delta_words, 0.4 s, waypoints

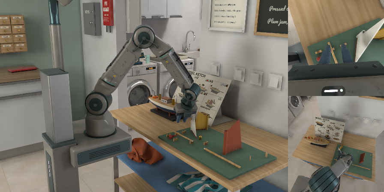R 199 569 1486, -14 85 51, 96 0 27, 28. Camera 671, 0 28 96, 100 0 0

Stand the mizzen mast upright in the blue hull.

R right 11 down 8 near 43 tipaway 3 ccw 18 tipleft 2
